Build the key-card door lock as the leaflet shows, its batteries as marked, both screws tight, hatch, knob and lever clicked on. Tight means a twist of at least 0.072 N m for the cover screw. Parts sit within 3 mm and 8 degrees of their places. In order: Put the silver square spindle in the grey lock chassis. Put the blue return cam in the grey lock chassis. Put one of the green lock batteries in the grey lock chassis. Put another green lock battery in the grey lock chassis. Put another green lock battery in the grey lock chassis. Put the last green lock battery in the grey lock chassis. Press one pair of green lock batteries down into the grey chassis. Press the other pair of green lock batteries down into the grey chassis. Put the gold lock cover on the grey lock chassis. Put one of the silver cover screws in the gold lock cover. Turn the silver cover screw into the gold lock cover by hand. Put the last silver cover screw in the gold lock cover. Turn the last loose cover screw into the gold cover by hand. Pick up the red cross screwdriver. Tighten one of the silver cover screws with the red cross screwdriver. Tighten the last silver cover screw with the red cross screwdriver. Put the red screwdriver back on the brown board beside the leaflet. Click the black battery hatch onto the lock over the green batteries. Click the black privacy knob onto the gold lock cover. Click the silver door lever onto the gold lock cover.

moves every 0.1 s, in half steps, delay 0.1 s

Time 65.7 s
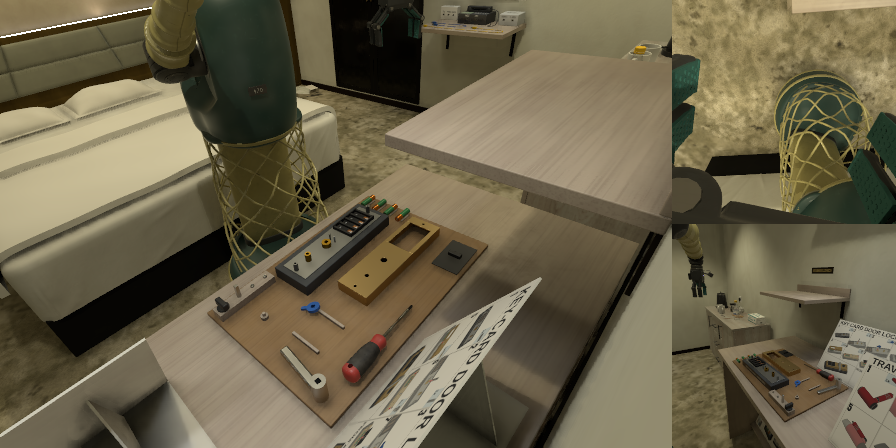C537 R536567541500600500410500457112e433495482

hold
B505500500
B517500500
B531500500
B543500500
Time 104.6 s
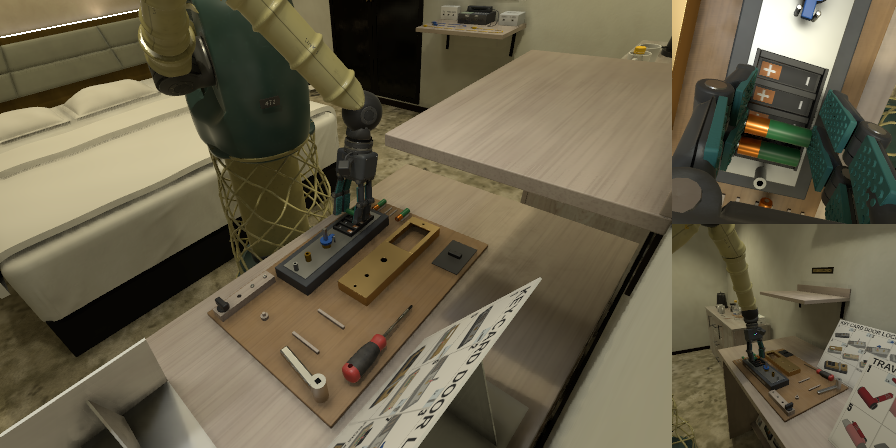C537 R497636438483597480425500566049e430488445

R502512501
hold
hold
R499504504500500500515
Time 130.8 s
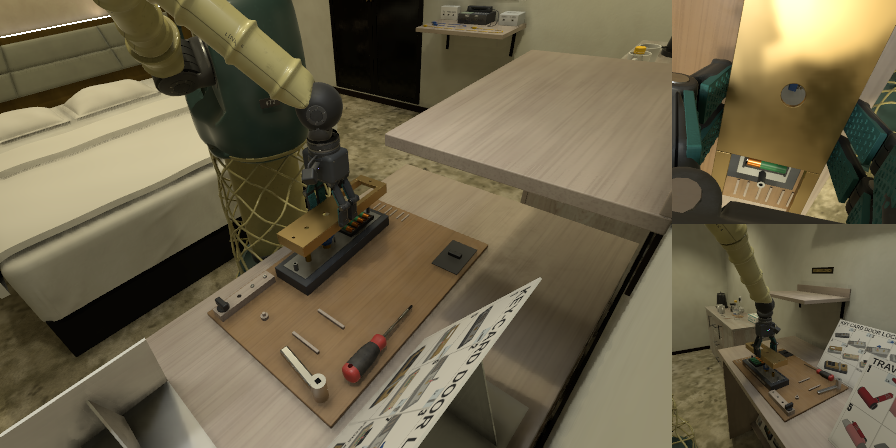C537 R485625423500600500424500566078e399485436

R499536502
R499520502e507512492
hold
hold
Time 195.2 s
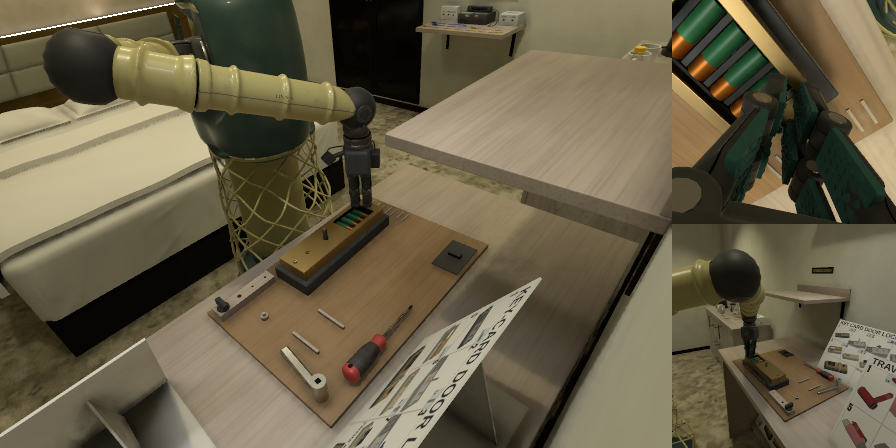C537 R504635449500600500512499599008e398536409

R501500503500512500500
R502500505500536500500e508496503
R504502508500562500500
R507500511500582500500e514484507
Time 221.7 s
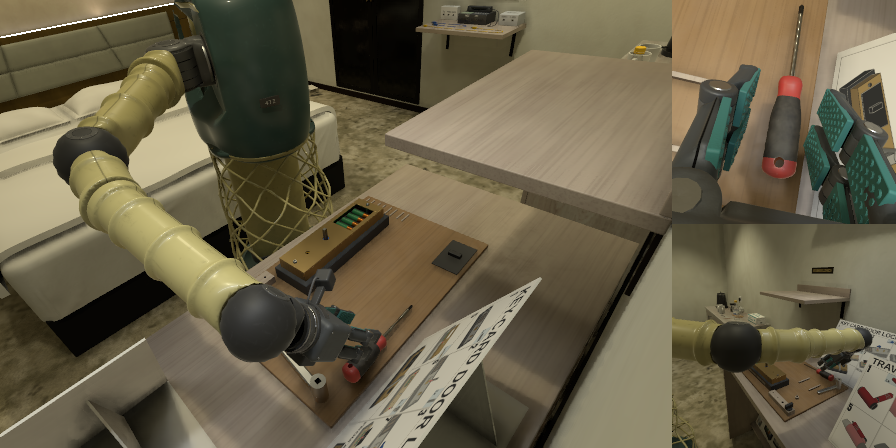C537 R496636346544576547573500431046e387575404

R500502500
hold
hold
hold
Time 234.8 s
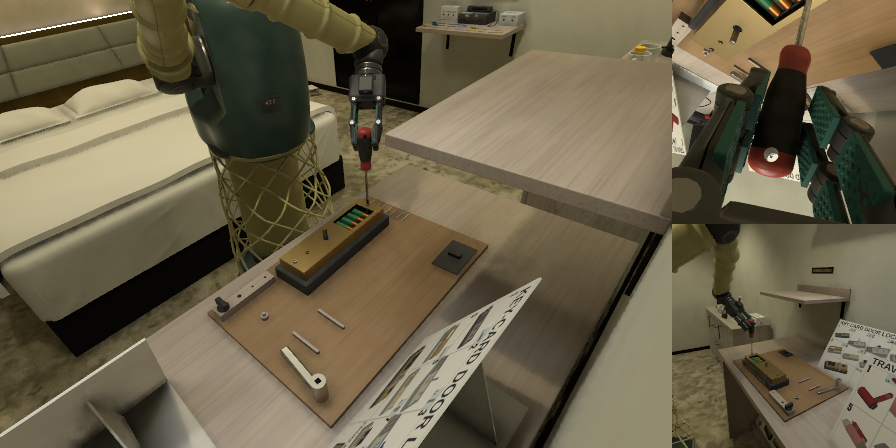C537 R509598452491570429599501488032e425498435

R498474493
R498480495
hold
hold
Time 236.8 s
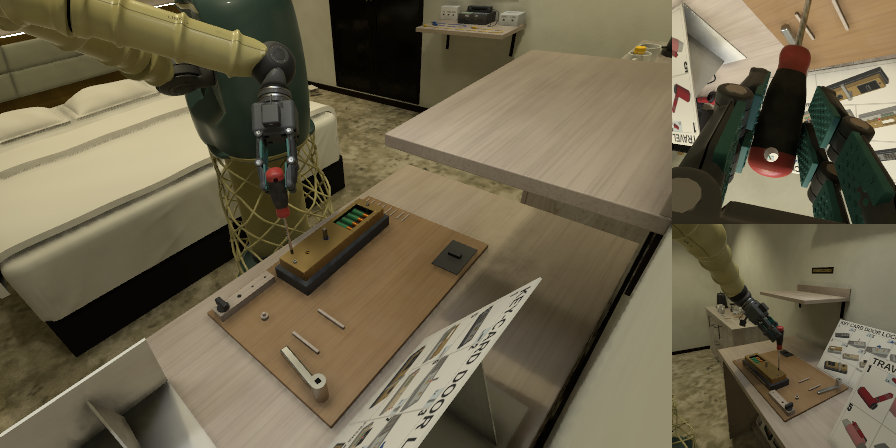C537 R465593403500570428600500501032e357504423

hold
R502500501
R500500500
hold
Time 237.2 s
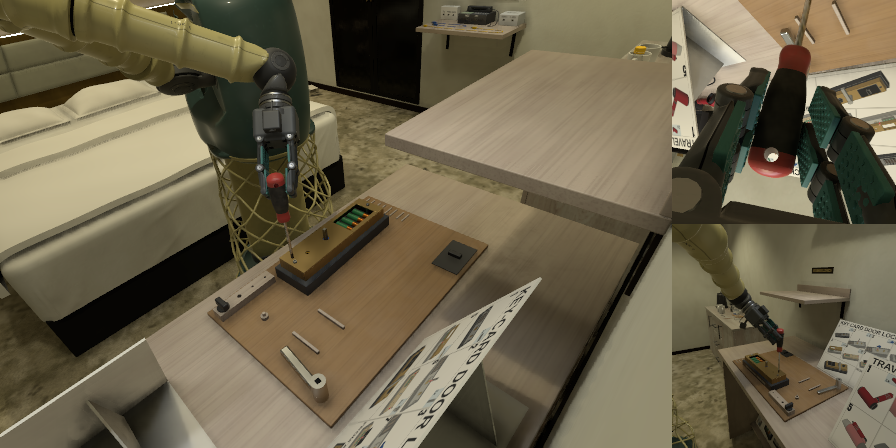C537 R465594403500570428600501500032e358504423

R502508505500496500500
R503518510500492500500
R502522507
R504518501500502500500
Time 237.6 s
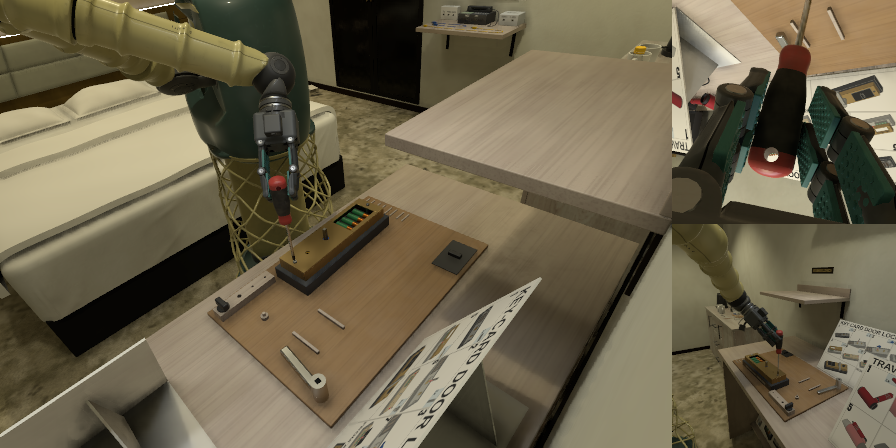C537 R466597404503570428600500504032e358505422

R504512499500516500500e533506491
R506510500500532500500e553504489
R508510496503544499500e569500493
R508510496503550499500e573504492
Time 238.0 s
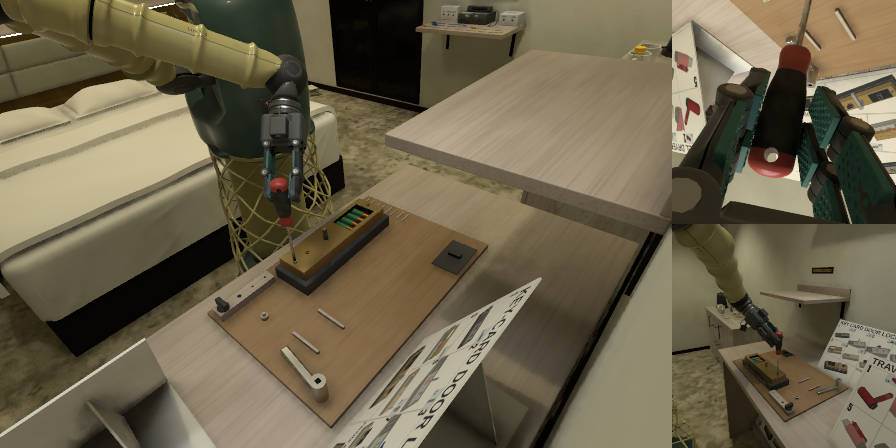C537 R467598404487569429599501483033e369504421

R507510498501550498500e569510491
R506510496501552498500e565508496
R506510496501552498500e569486510
R504510495501552498500e568476518
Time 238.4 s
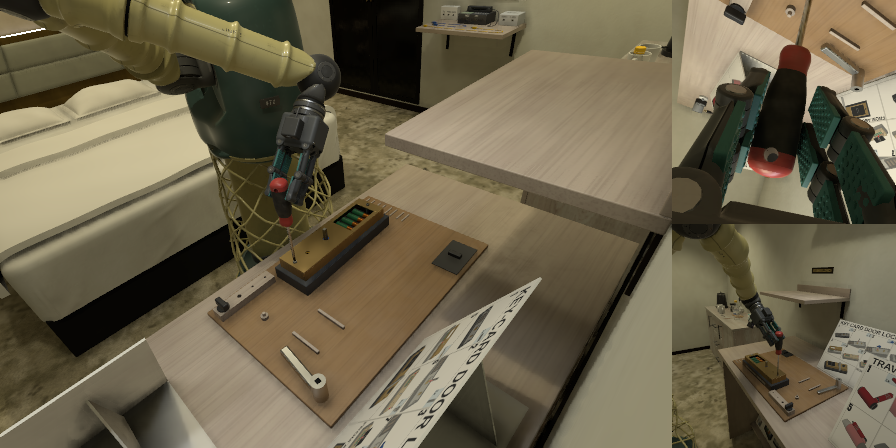C537 R468598403461569439585502448032e385503422

R504508495499546497500e564470523
R504508495499540497500e550476520
R501508496499526496500e526492510
R501508498499508496500
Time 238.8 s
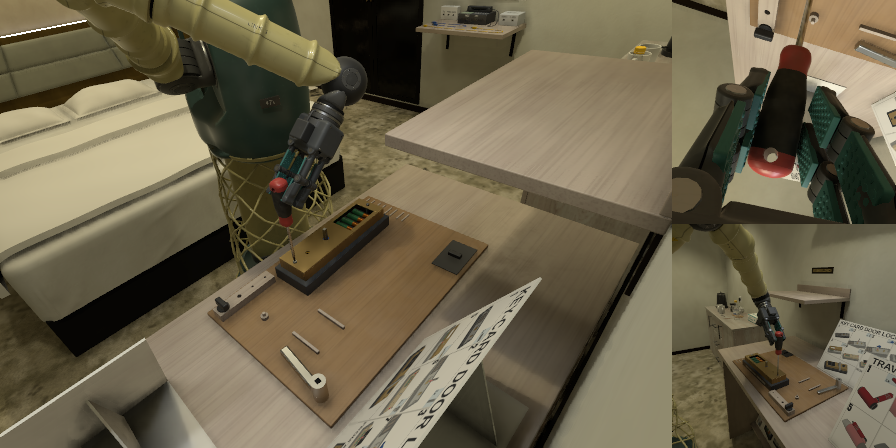C537 R469598402446569452568502427032e395498426

R498502499499492496500
R496496499499482496500
R494484498499486497500
R492474497e475488504
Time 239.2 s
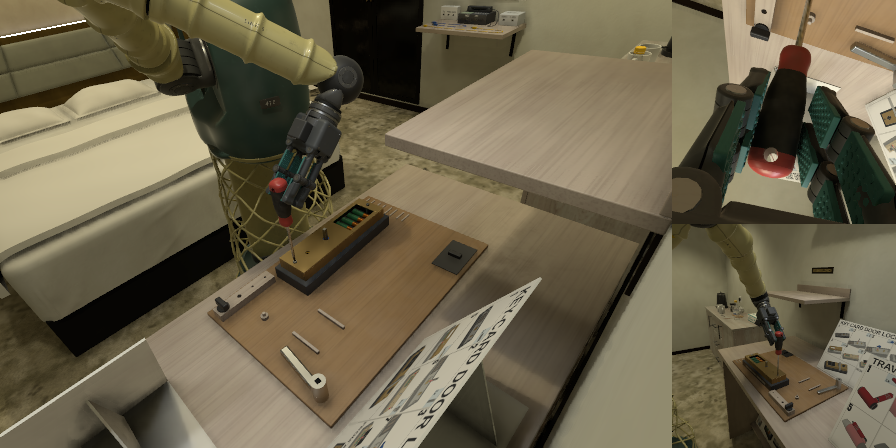C537 R468596402452570447574501433032e392496427

R494480498e485494501
hold
hold
hold
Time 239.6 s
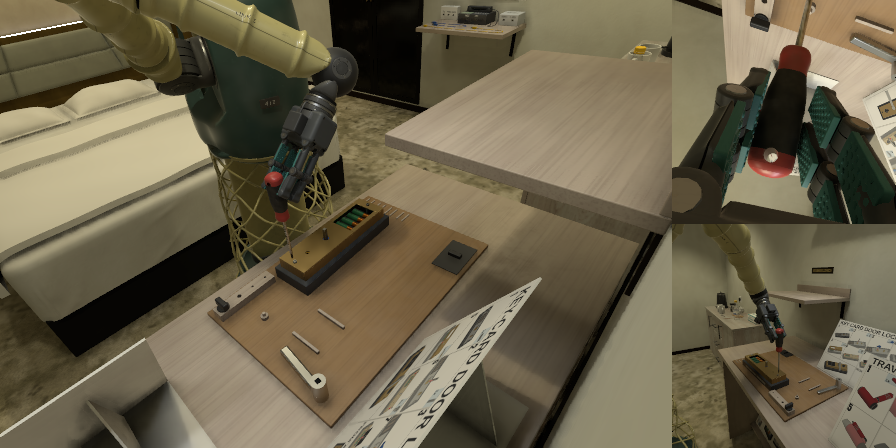C537 R468594402452570447574500433032e390495427

R506490489506498494500
R515486471516498486500
R527506448529500474500e449540471
R537534428540500466500e440574453
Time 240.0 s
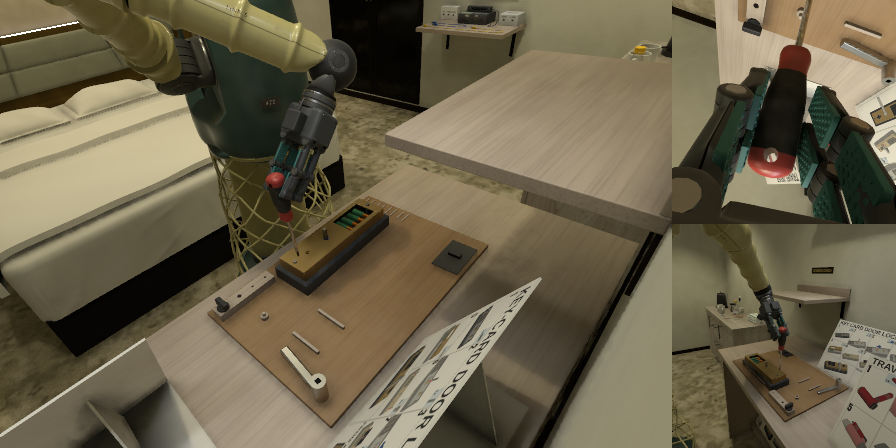C537 R471593396460580456575501434032e384499424

R541556417547500459500e441594447
R544566414548500456500e447608447
R545570412547498453500e459618449
R547572411547498453500e472626454
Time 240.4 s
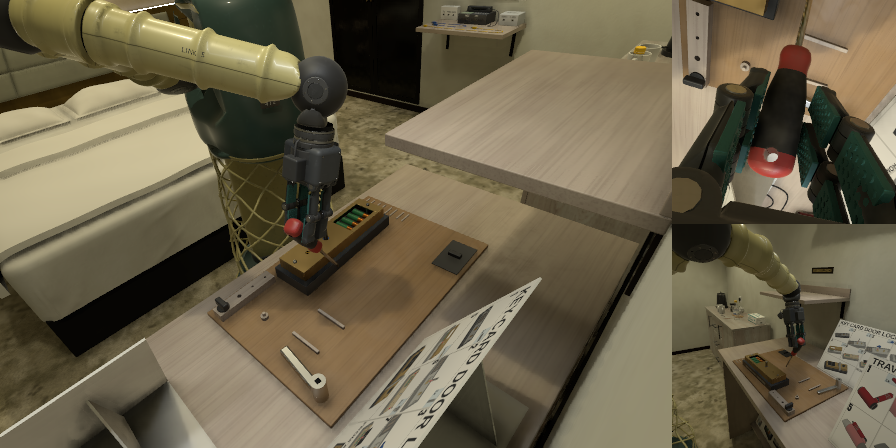C537 R481607377488599489575502434032e374522413

R547572411549500454500e488626462
R545572412548500456500e508632467
R543570418545500457500e525636473
R541572423543500458500
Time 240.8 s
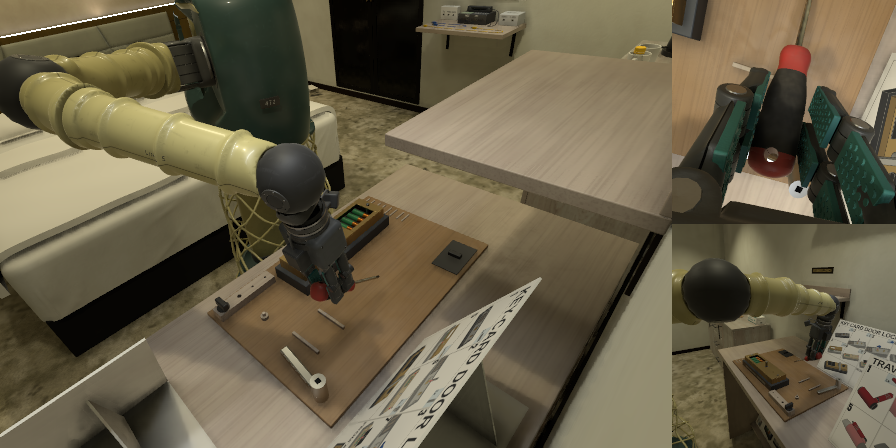C537 R490622358520595526576502435032e376550405

R538572431537502462500
R533572439532502469500
R523568459523500478500
R516564480511500487500
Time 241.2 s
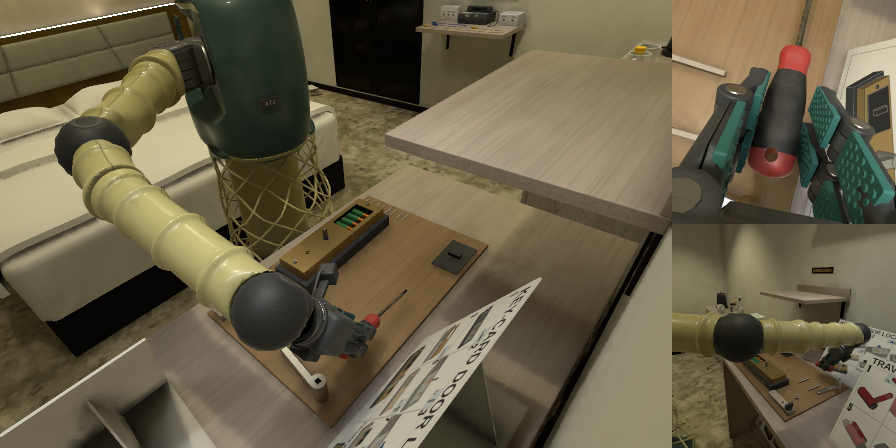C537 R496637345540579547576501435032e391573404

R508550495
R504538501
R500520500500500500500
hold
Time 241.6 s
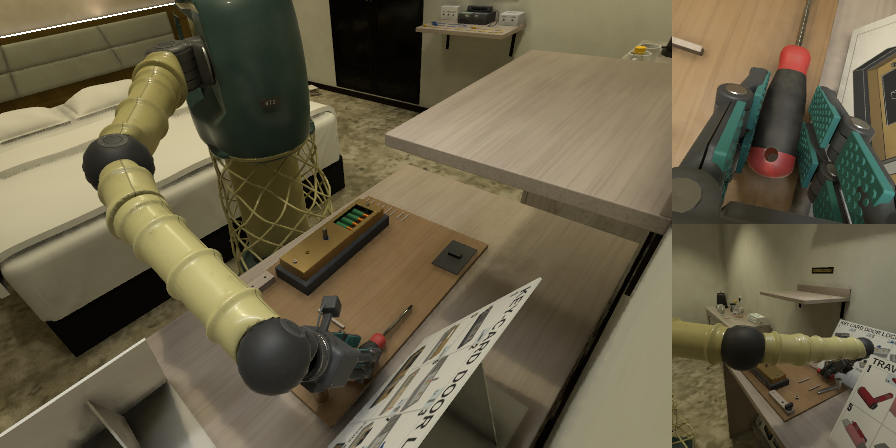C537 R497646344542577548576500435032e395579405

hold
R501498503
hold
hold
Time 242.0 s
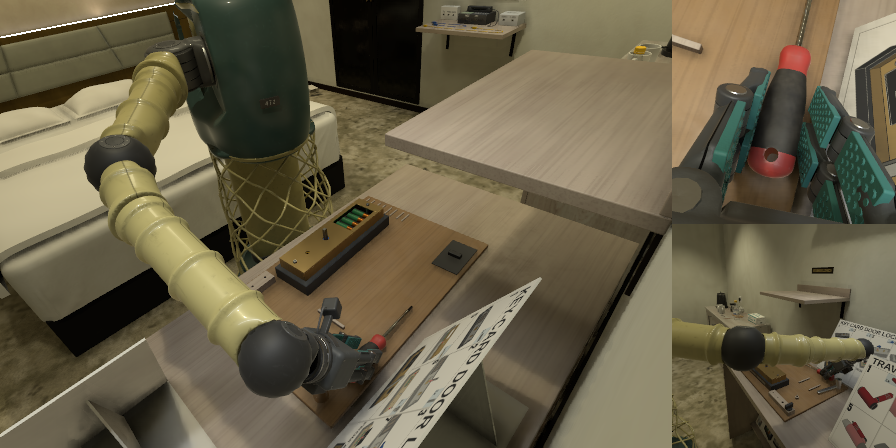C537 R497646344542577548576500435032e395579405

R500500500500500500515
R500500500500500500513
hold
R501498503
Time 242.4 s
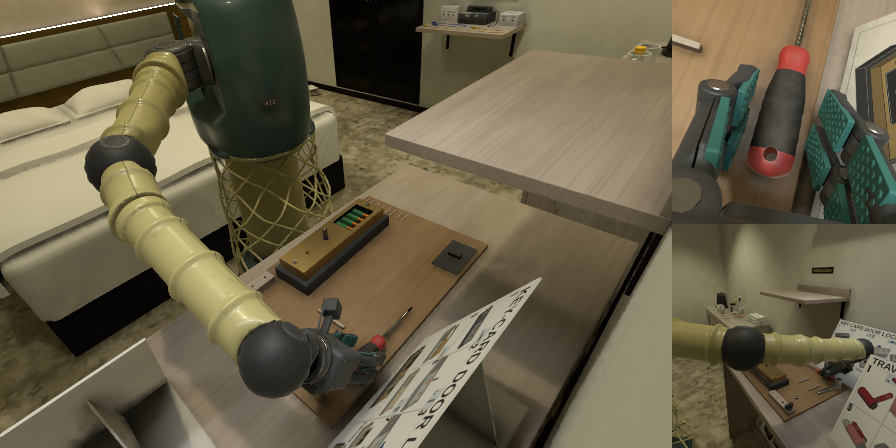C537 R497646344542577548576500435046e395579405

hold
hold
R500500500
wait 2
R501474503e489496500
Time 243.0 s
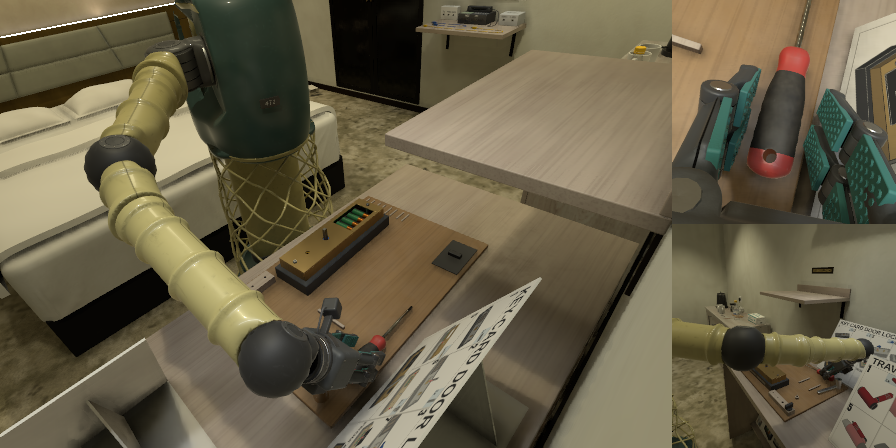C537 R497646344542577548576500435046e395579405

R504450506
R516442521494490500500
R534452542488476498500
R558478568482462498500
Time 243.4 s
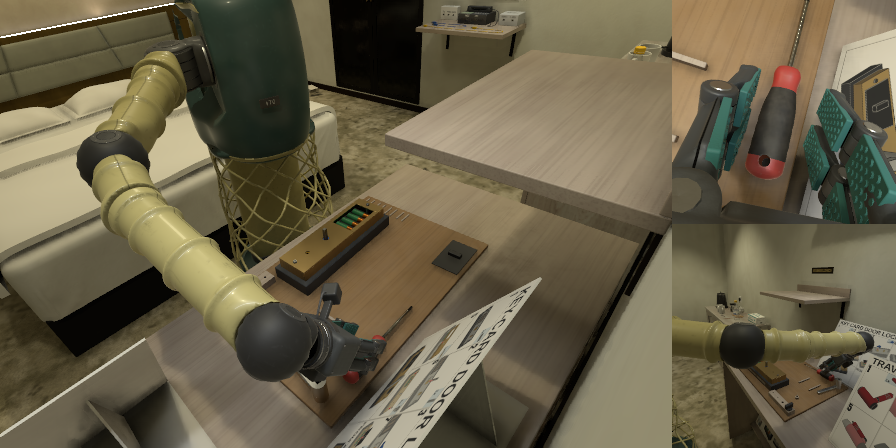C537 R500636347539578548579497439046e394573405

R571504585477452500480
R577516594475448499500e549484507
R575518591473448499500e550490508
R575518591471446498500e553488511
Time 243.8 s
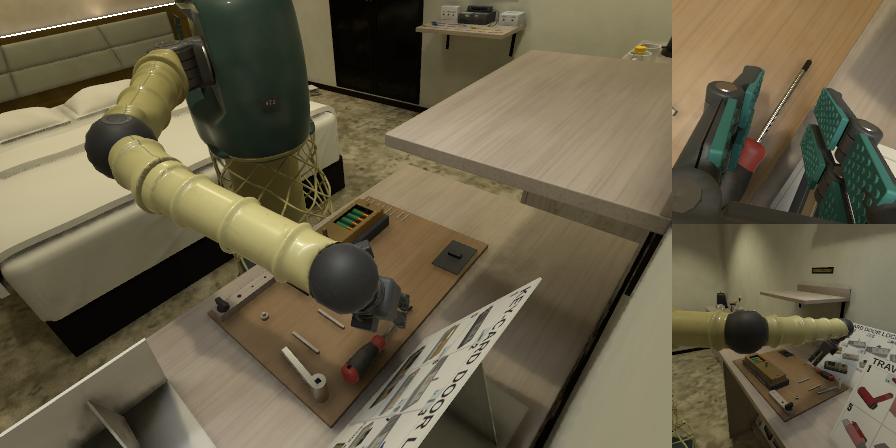C537 R515637366523586545595489473026e403569406

R577514592471444498500
R579514594471442498500
R578510590469440497500
R579508588467436497500e574474525
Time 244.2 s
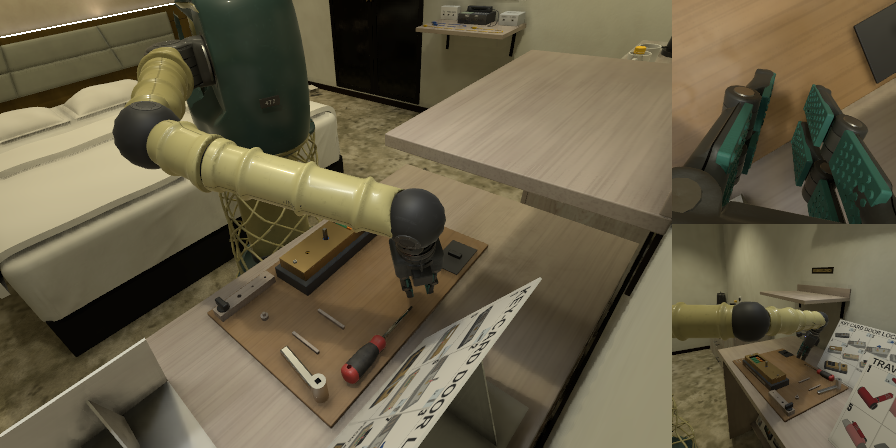C537 R532640386508595531597486518026e418563410

R579506586465434498500e573478528
R573506580467438499500
R563504567473448499500
R544510550482462498500
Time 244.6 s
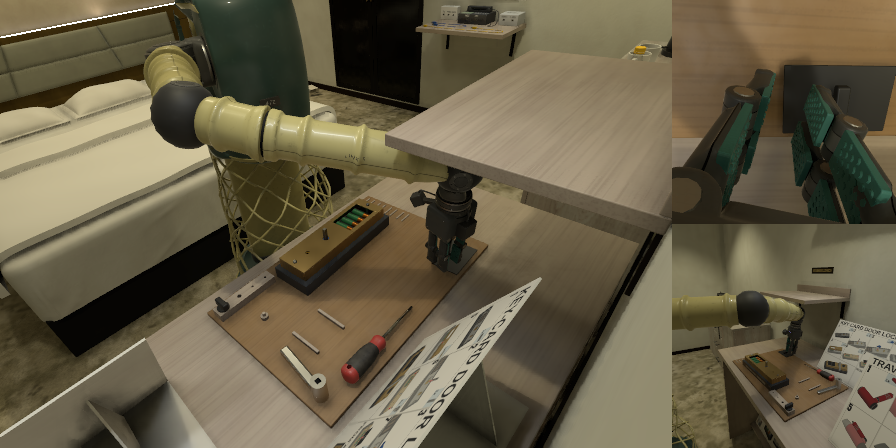C537 R549642404500600508577495564026e434558416

R527516531488476498500
R512512513494490498500
hold
hold
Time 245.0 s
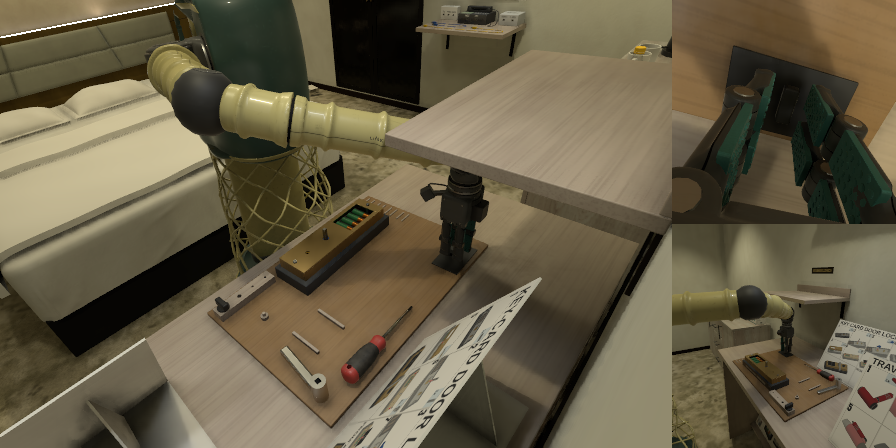C537 R554645410500600500566500575026e437557418

R502512501503498503500e508516503
R506522502506498506500e519530507
R504520501
hold
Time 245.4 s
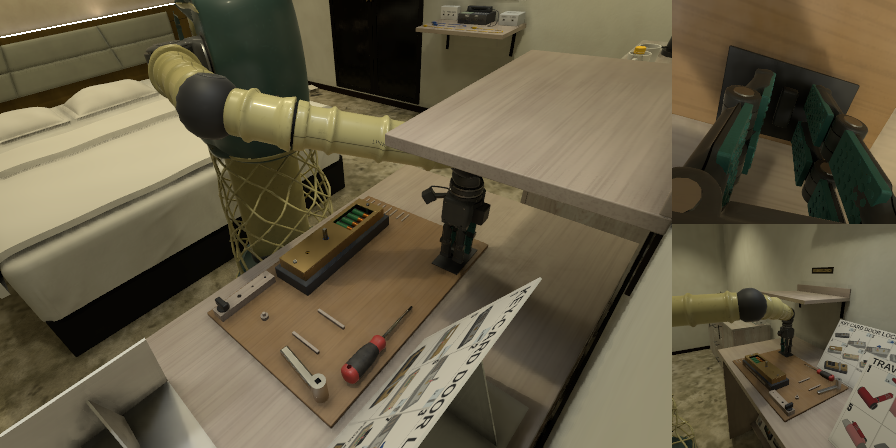C537 R555648410497600503566499576026e440561419

hold
R500500500
R503500499500500500481
hold
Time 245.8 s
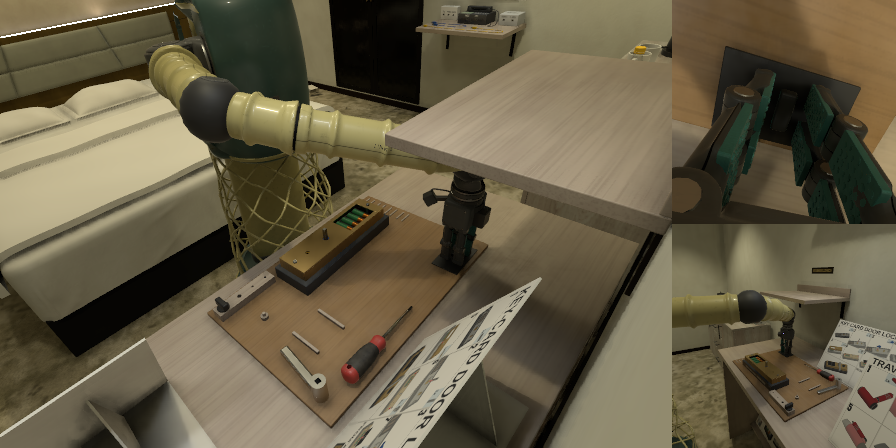C537 R554648410497600503566500575026e439561419

hold
hold
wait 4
R499494502
R499484502
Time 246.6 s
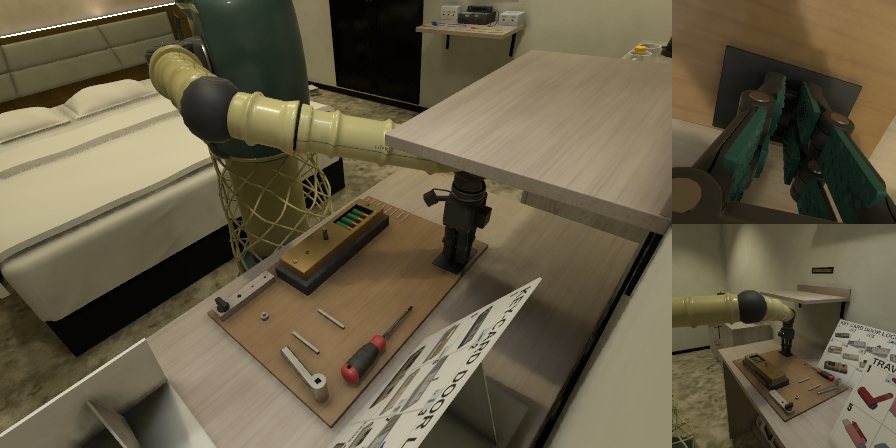C537 R554648410497600503566499575011e439561419

R500482500
hold
hold
hold
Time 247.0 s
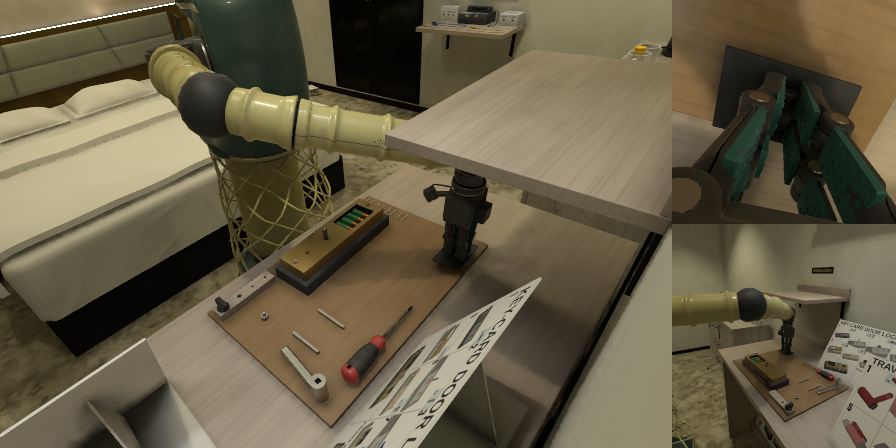C537 R554645410497600503566499575011e439559419

hold
R484492515495500496500
R464482529490500492500
R438472548486500484500e416450467
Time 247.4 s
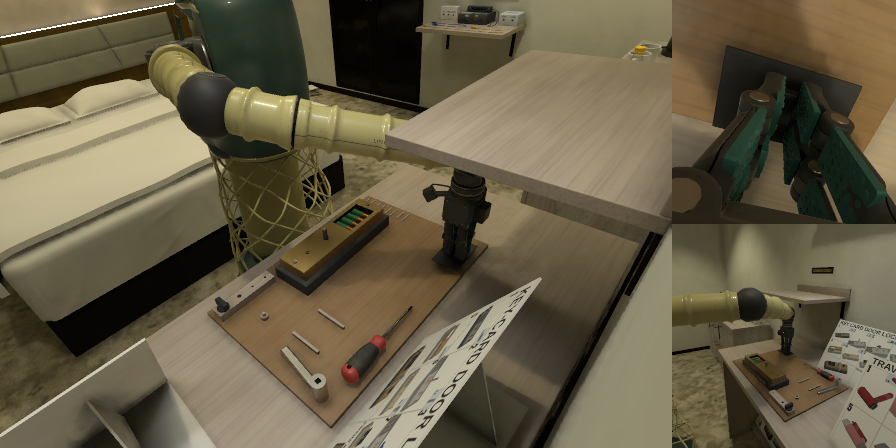C537 R552645412499600500566500575011e434555417

R422468561485500482500e400448466
R412466568484500479500e395438473
R408462567483500481500e401438481
R405460561490500488500e409450486
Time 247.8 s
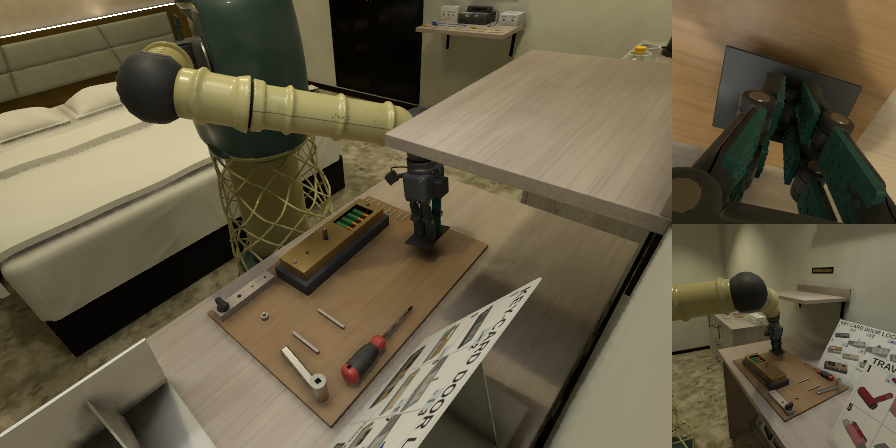C537 R535638425514598487566501575011e412542411

R404456554e415452493
R400454540511500510500e423462495
R398454529521500525500e429474496
R405476516527500531500e443492494
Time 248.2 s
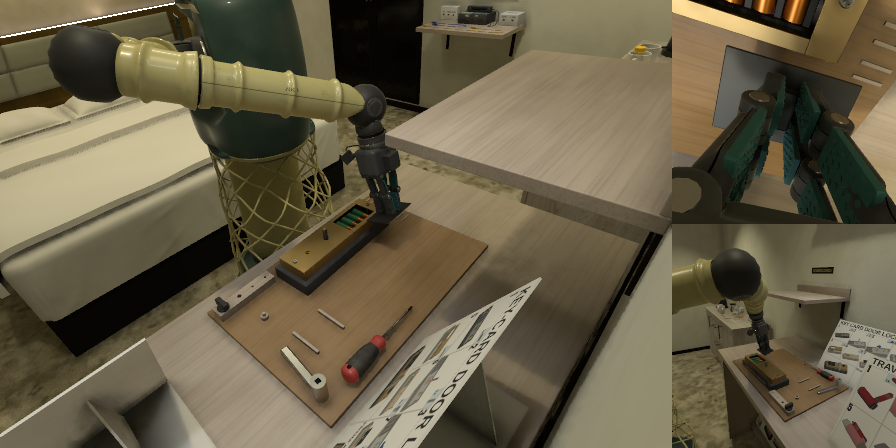C537 R513628436514598488566500575011e394533410

R419506507528500529500e462514493
R452530502518500519500e486524493
R483540500e504522495
R500526500501500504500e508514496
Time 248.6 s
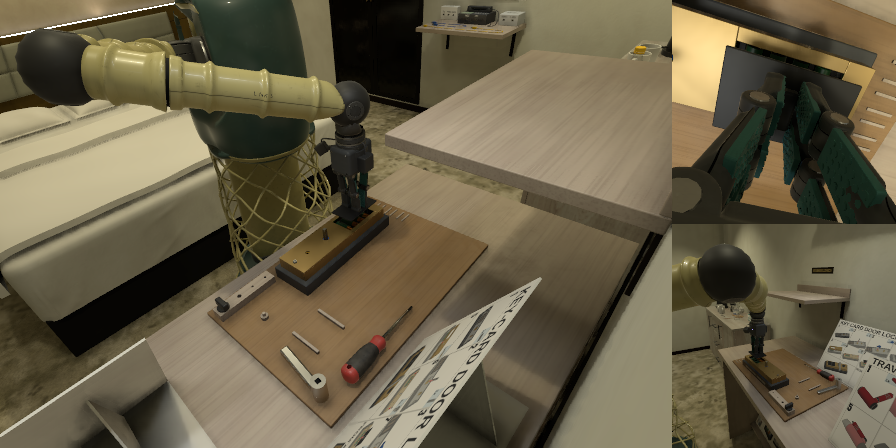C537 R499630438498600503566499576011e389537408

R502508501
hold
hold
R501500498
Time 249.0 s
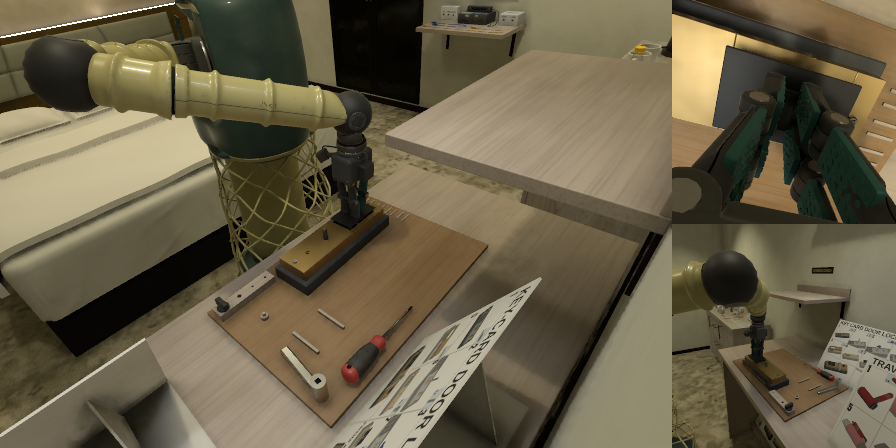C537 R499632438497600503566500576011e390538408

R500502500
R500508500
R500512500
hold
